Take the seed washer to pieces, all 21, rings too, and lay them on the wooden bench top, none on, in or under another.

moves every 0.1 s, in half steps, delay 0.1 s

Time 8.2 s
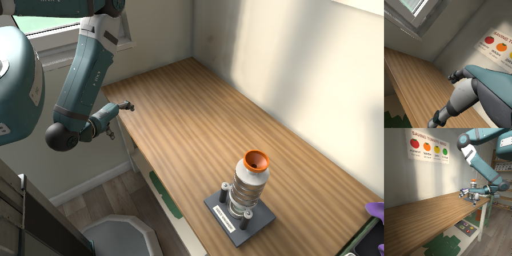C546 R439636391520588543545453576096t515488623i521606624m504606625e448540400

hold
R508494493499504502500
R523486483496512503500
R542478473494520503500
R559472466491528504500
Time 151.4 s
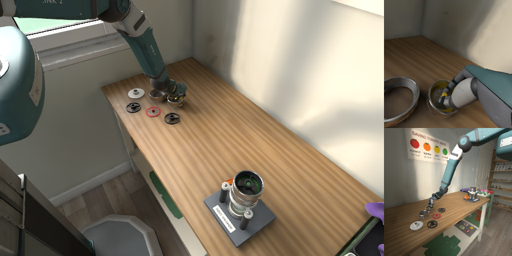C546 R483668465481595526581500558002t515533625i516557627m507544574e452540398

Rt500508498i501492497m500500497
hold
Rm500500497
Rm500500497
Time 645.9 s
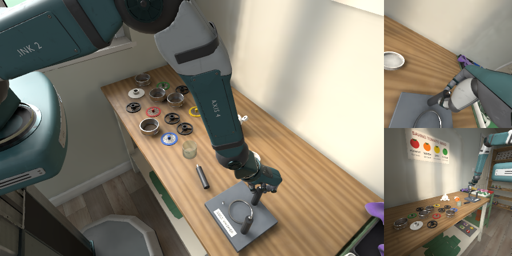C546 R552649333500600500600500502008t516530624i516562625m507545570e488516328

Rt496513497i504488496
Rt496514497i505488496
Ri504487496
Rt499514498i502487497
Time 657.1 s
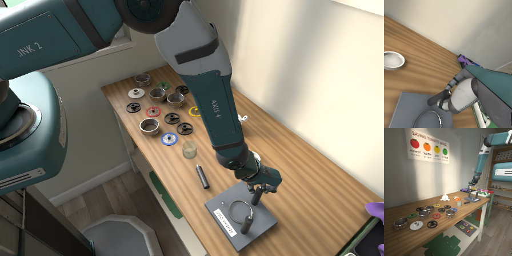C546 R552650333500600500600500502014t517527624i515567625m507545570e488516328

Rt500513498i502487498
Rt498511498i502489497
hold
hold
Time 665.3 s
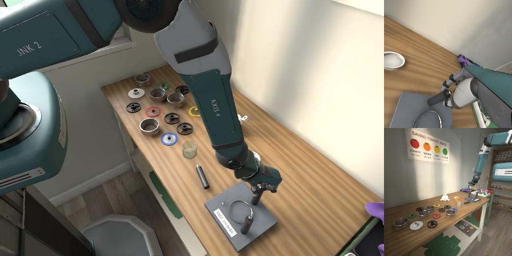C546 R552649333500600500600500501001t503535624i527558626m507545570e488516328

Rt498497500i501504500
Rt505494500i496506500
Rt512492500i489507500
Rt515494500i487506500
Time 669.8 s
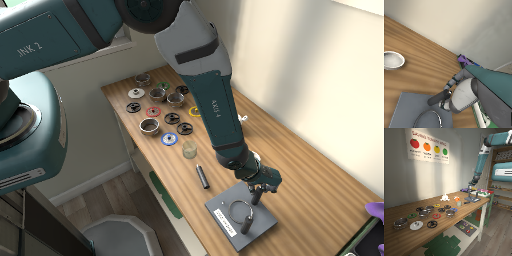C546 R552650333500600500600500501014t513526625i517566626m507545570e488516328

Rt502511498i501489498
Rt500511498i501489498
Rt498509498
Rt497509498i502490498
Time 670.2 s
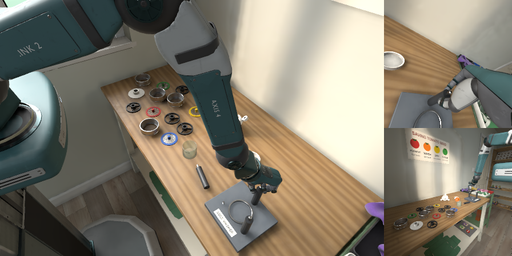C546 R552650333500600500600500502008t516530624i515562626m507545570e488516328

Rt496510497i503490497
Rt496511498i505489497
Rt496512498i505489497
Rt496513498i504488497
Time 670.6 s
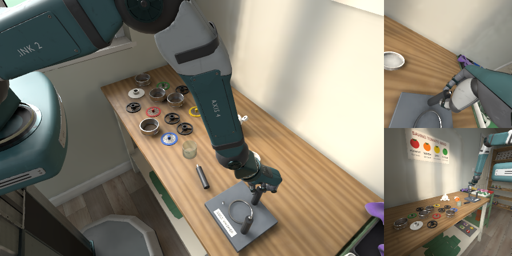C546 R552650333500600500600500501007t511531624i519561626m507545570e488516328

Rt498513498i503488497
Rt499513498i501488497
hold
Rt496501500i503500500
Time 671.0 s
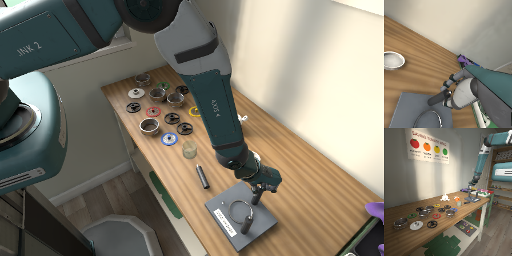C546 R552649333500600500600500501001t504535624i526558626m507545570e488516328

Rt495498500i505502500
Rt497497500i503503500
Rt503494500i497506500
Rt510492500i490507500
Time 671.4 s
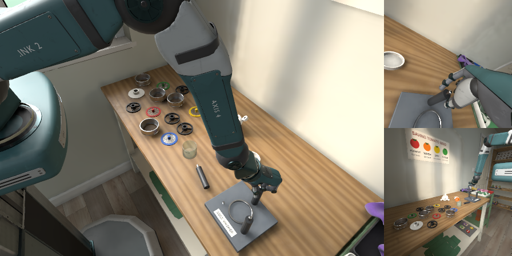C546 R552650333500600500600500501004t500533624i530560626m507545570e488516328

Rt514493500i486506500
Rt512497499
Rt507503499i495497499
Rt503509498i500491498
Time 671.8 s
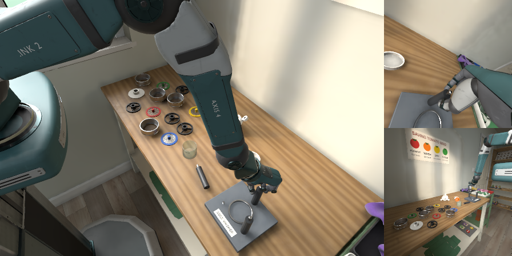C546 R552650333500600500600500501014t515527624i516566626m507545570e488516328

Rt501512498i501488498
Rt498510498i501489498
hold
Rt497510498i503490497
Rt496510498i504490497
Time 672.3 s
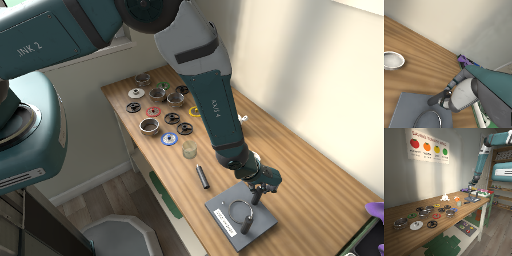C546 R552650333500600500600500502008t515530624i515562626m507545570e488516328

Rt496511498i505489497
Rt496512498i504489497
Rt497513498i504488497
Rt498513498i502488497
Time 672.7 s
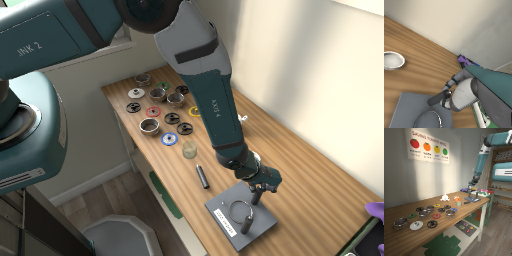C546 R552649333500600500600500501005t508532624i522561626m507545570e488516328

Ri501488497
Rt496502500i502498500
Rt495499500i504501500
Rt495498500i503503500
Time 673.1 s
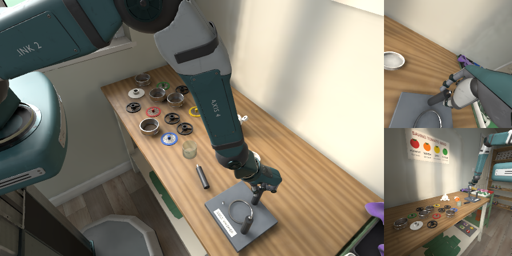C546 R552649333500600500600500501001t503535624i527557626m507545570e488516328

Rt500495500i499505500
Rt508493500i493507500
Rt514493500i487507500
Rt514495500i488505500
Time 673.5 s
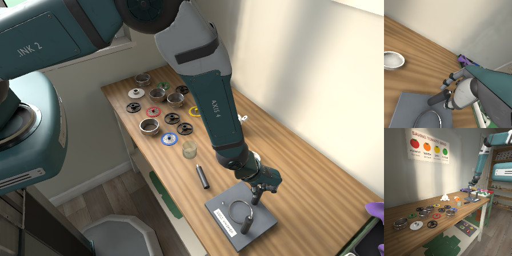C546 R552650333500600500600500501008t502531625i527562626m507545570e488516328

Rt509500499i493499499
Rt504507499i498493499
Rt501511498i501488498
Rt498510498i501489498
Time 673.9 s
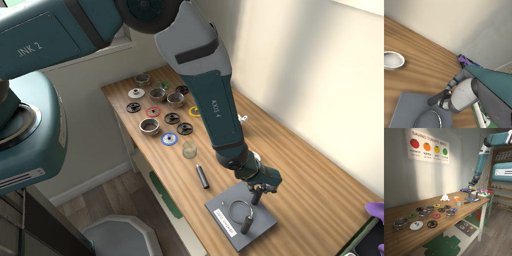C546 R552650333500600500600500501011t516529624i515564625m507545570e488516328

Rt498509498
Rt497510497i502490497
Rt497510497i504490497
Rt496511497i505489497
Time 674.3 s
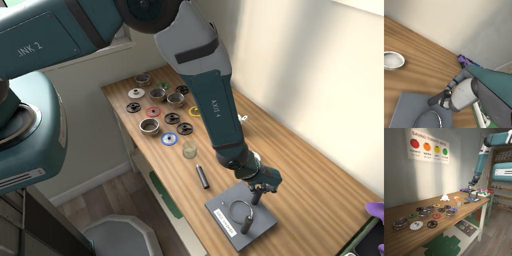C546 R552650333500600500600500501008t515530624i515562626m507545570e488516328

Rt496512498i505489497
Rt497513498i504488497
Rt498513498i502488497
Rt500513498i501488497
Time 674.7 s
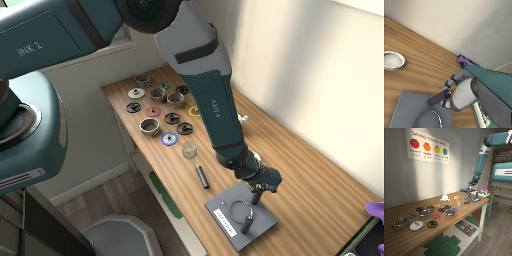C546 R552650333500600500600500501005t508532624i523560626m507545570e488516328

Rt496503500i502498500
Rt495500500i503500500
Rt495498500i504502500
Rt499497500i502503500
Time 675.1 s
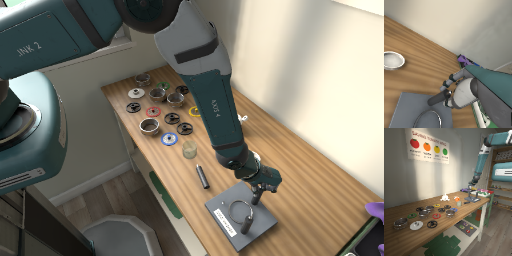C546 R552650333500600500600500501001t502535624i528558626m507545570e488516328

Rt505494500i496506500
Rt512493500i489507500
Rt514494500i486506500
Rt511498500i490502500
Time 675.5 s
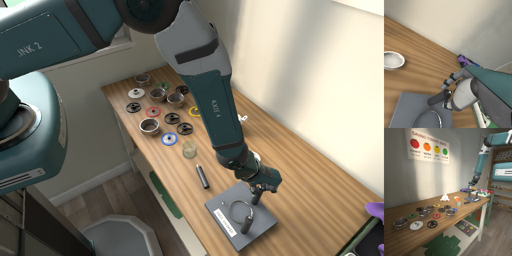C546 R552650333500600500600500501010t506529624i525564626m507545570e488516328

Rt506504499i496495499
Rt502510498i500490498
Rt501512498i502488498
Rt498510498
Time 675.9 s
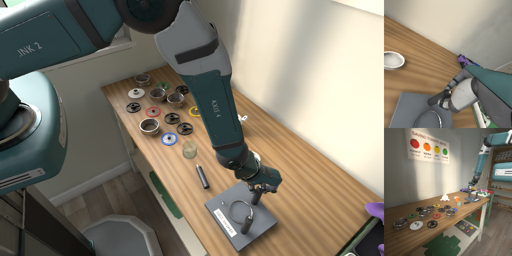C546 R552650333500600500600500502009t516530624i515563626m507545570e488516328

Rt497509498
Rt496510498i502490497
Rt496511498i504489497
Rt496512498i505489497
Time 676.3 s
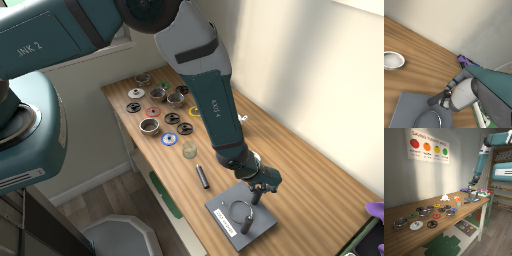C546 R552650333500600500600500501008t514530624i516562626m507545570e488516328

Rt496512498i504488497
Rt497513498i503488497
Ri502488497
Rt500512498i500488497
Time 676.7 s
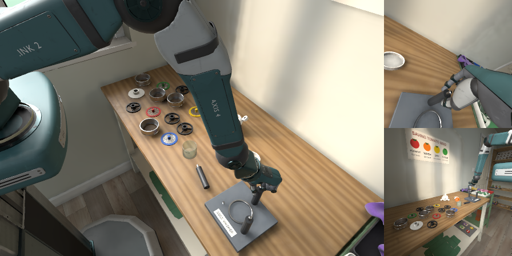C546 R552649333500600500600500501004t507533625i523560626m507545570e488516328

Rt496501499i503499499
Rt495499499i504502499
Rt496497500i503503500
Rt501494500i498506500
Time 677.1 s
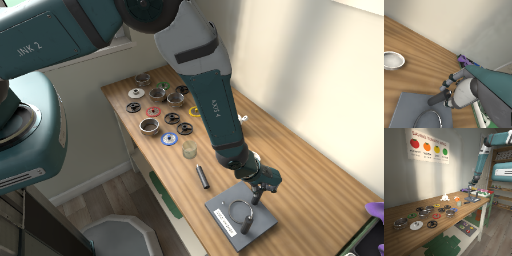C546 R552650333500600500600500501001t501535624i528558626m507545570e488516328

Rt509492500i491507500
Rt515493500i487507500
Rt513497500i489503500
Rt508502500i494498500
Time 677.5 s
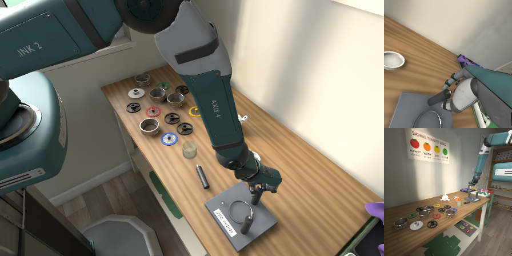C546 R552650333500600500600500501013t509528624i521566626m507545570e488516328

Rt503508499i499491499
Rt501512498i501488498
Rt498510498i501489498
hold
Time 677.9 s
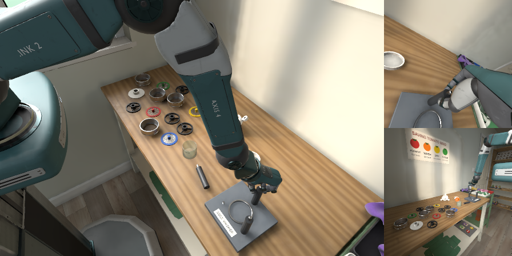C546 R552650333500600500600500501008t516530624i515563626m507545570e488516328

Rt497510497i503490497
Rt497510498i504490497
Rt496511498i505489497
Rt496512498i504489497
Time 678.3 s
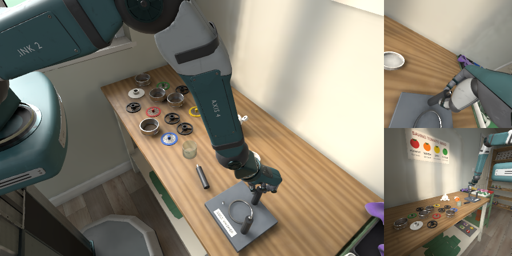C546 R552650333500600500600500501008t513530624i517562626m507545570e488516328

Rt497513498i504488497
Rt498513498i502488497
Rt500513498i501488497
Rt496502500i502498500
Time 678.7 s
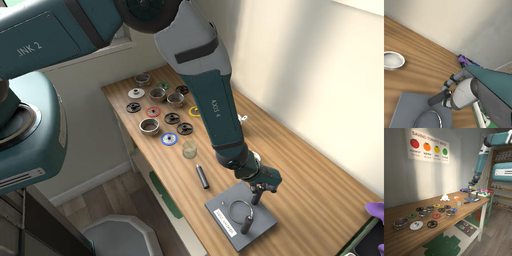C546 R552650333500600500600500501003t506534625i525559626m507545570e488516328

Rt495500500i504501500
Rt495498499i504502499
Rt500496499i501504499
Rt506493500i494507500
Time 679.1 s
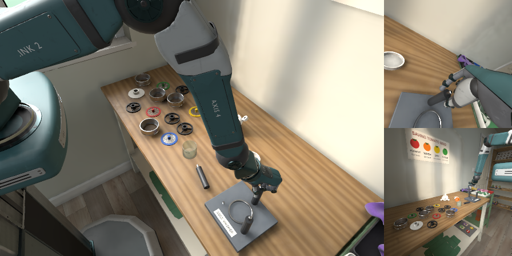C546 R552650333500600500600500501002t500535624i529558626m507545570e488516328

Rt513492500i488508500
Rt514494500i486505500
Rt510499500i491500500
Rt505506499i497494499
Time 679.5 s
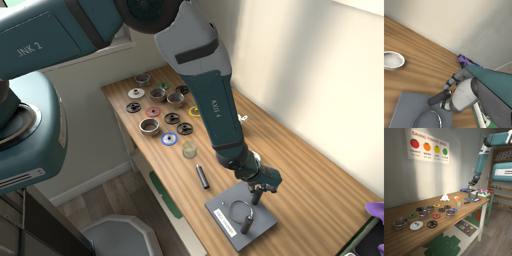C546 R552650333500600500600500501014t512527624i518567626m507545570e488516328

Rt502511498i501489498
Rt501511498i502488498
Rt498509498
Rt497509498
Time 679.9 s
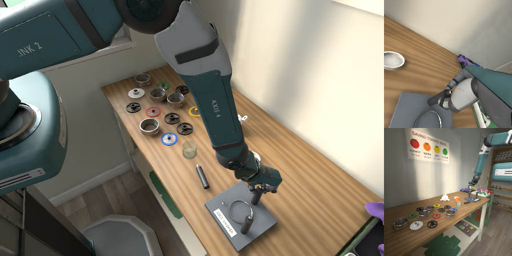C546 R552650333500600500600500501008t516530624i515562626m507545570e488516328

Ri502490497
Rt497510498i503490497
Rt497511498i504490497
Rt497511497i504490497
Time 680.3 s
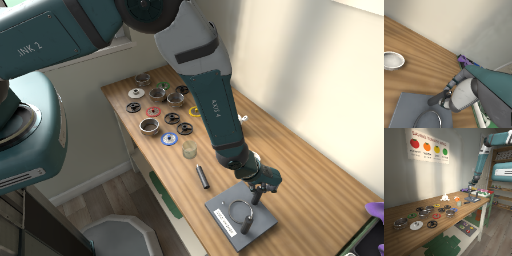C546 R552650333500600500600500501007t512531624i518562626m507545570e488516328

Rt498511497i503489497
Rt499511498
Rt500511498
Rt497499500i502501500
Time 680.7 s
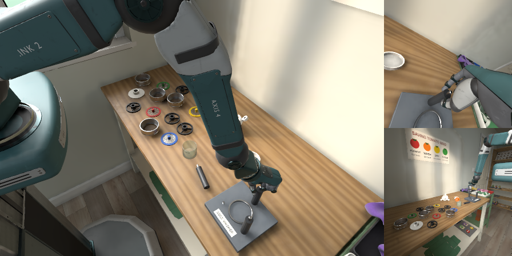C546 R552650333500600500600500501005t508532624i522560626m507545570e488516328

Rt496496500i503504500
Rt498496500i502504500
Rt502496500i497504500
Rt508496500i493504500
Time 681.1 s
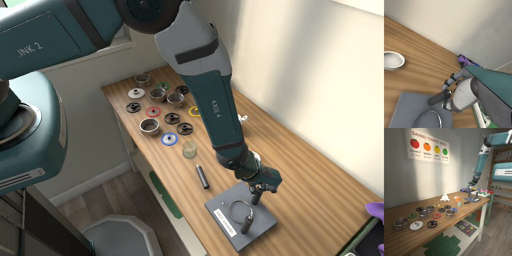C546 R552650333500600500600500501010t505529624i525564626m507545570e488516328

Rt510497500i491503500
Rt508500500i493500500
Rt504504499i497495499
Rt502510498i501490498
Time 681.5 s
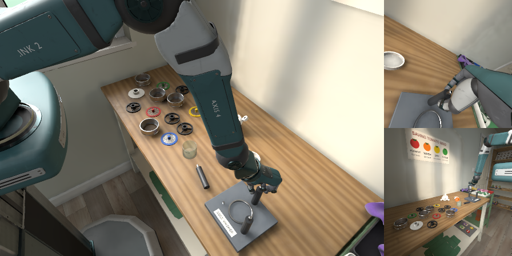C546 R552650333500600500600500501014t515526624i515567626m507545570e488516328

Rt501512498i502488498
Rt498510498
Ri501490498
hold
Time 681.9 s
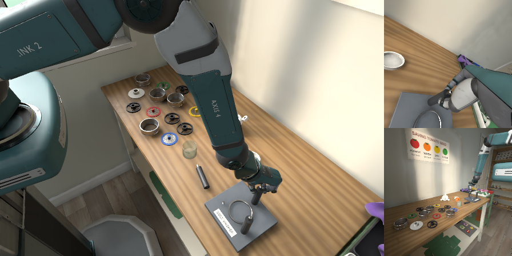C546 R552650333500600500600500501008t515531624i516562626m507545570e488516328

hold
hold
Rt498509498i502490497
hold
Ri503490497
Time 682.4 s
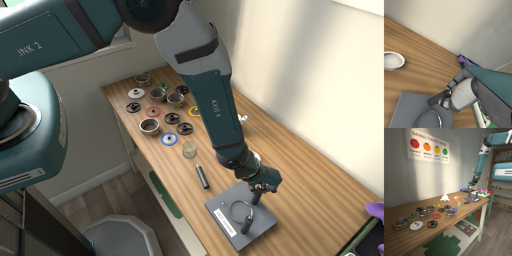C546 R552650333500600500600500501008t514530624i516562626m507545570e488516328

hold
Rt499499500i501501500
Rt499496500i500504500
Rt499496500i500505500
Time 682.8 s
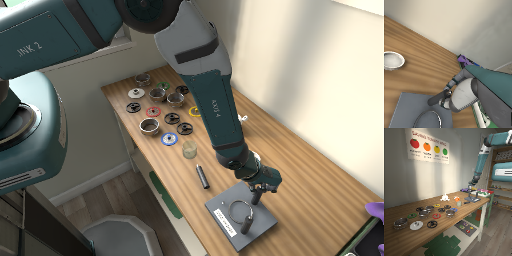C546 R552650333500600500600500501009t513530624i517563626m507545570e488516328

Rt500497500i499503500
Rt502498500i498502500
Rt503499500i497501500
Rt503499500
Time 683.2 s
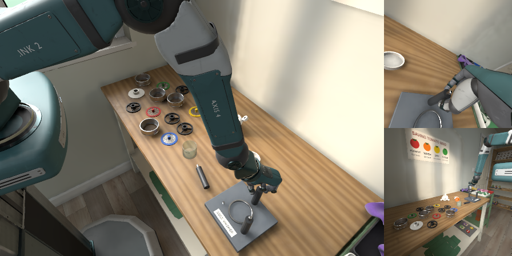C546 R552650333500600500600500501015t514526624i516567626m507545570e488516328

Rt502503499i499497499
Rt501508499i501492499
Rt501512498i502488498
Rt498511498i502489498
hold
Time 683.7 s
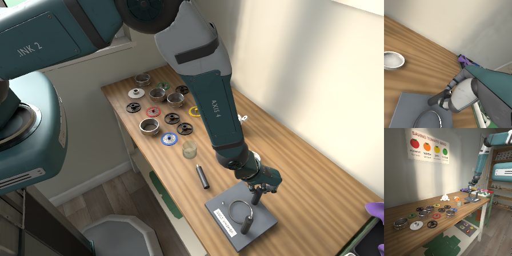C546 R552650333500600500600500502008t516530624i515563626m507545570e488516328

hold
hold
hold
hold
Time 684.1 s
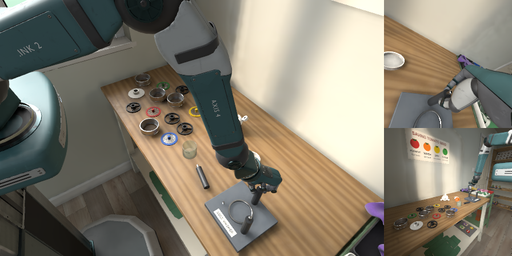C546 R552650333500600500600500501008t515530624i516562626m507545570e488516328

hold
Rt498509498
hold
Rt501509498
Rt501504499i501495499
Rt500498500i500502500
Rt499495500i500505500
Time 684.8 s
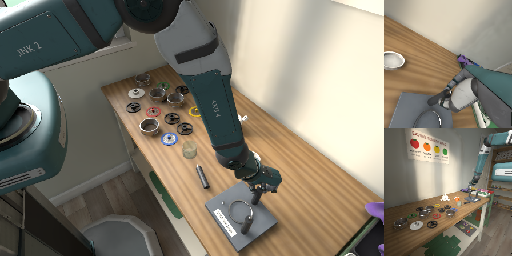C546 R552650333500600500600500501008t515530624i516563626m507545570e488516328

hold
Rt500497500
hold
Ri499500500
Ri499500500
Rm499499503
Rt501500500i500500499m499499504
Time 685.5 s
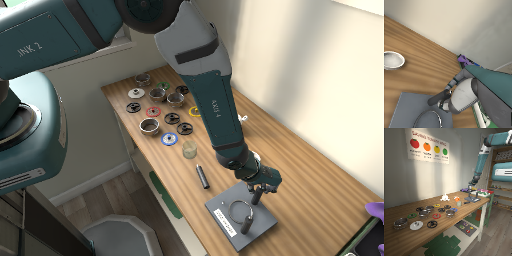C546 R552650333500600500600500502015t515525624i515567626m507545570e488516328

Rt500503500i500495499
Rt500505500i500494500
Rt500505500
Rt500505500
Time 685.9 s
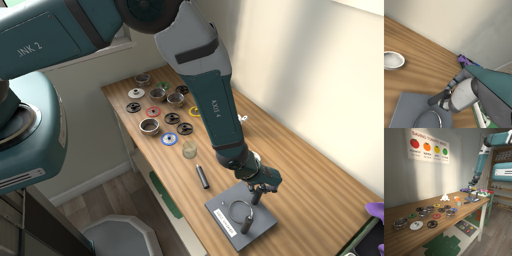C546 R552650333500600500600500502010t515529624i515564626m506543574e488516328

Rt500501500i500496499
Rt501505499i501492498m500500499
Rt501507498i502490497m500500497
hold
Rt501509497i502490497m500500497
Rt501509498m500500497
Rm500500497
Rm500500497
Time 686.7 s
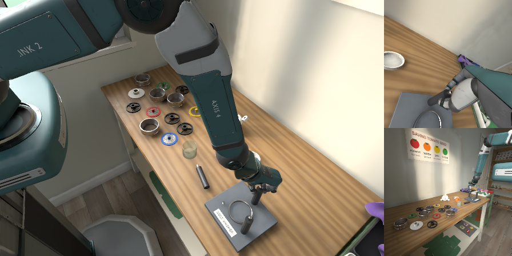C546 R553650333500600500600500502008t515530624i516562626m506544569e488517328

hold
Rm500500497
hold
Rm500500497
hold
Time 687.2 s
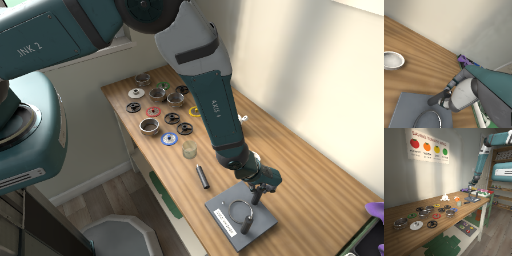C546 R553650333500600500600500501008t515530624i516562626m506544564e488516328

hold
Rm500501498
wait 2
Rt501506498i501494498m500500501
Rt500497500i500503500m500499503
Rt500495500i500505500
Rm500500503
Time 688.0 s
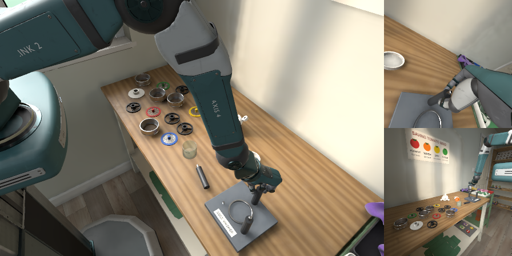C546 R552650333500600500600500502010t515529624i516564626m506544564e488516328

Rt501498500i499502500
Rm500500502
Ri499500500m500500502
Rt501503500i500496500
Rt501508499i501491499m500500502
Rt501512498i502487498
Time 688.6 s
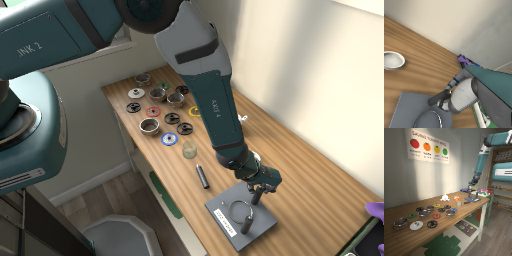C546 R552650333500600500600500502014t516526624i515566626m506544568e488516328

Rt498510498i501489497
Ri502490497
Rt497510498
Rt497510498i504490497
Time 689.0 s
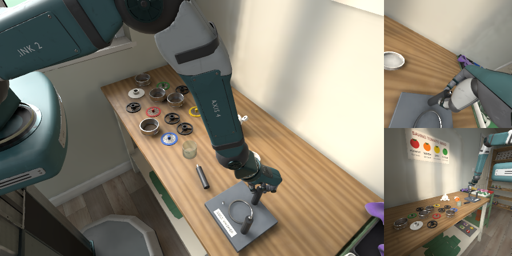C546 R553650333500600500600500502008t515530624i516562626m506544569e488516328

Rt496511498i504489497
Rt495512498i504488497m500500501
Rt496513498i503488497
Rt498513498i502487497
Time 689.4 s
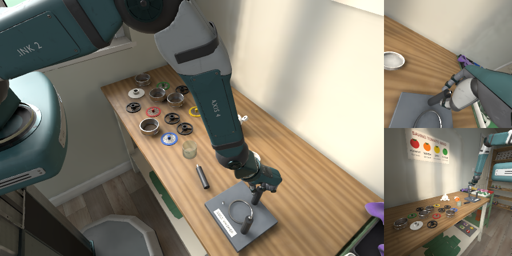C546 R552649333500600500600500502006t509532625i522560626m506544570e488516328

Rt500513498
Rt496503500i503497500
Rt495501500i504500500
Rt494499499i504501499
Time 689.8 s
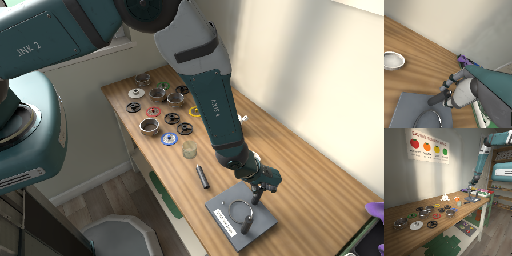C546 R552649333500600500600500501002t503534625i528558626m506544570e488516328

Rt498497499i501503499
Rt505493500i495507500
Rt512492500i489508500
Rt515494500i487506500
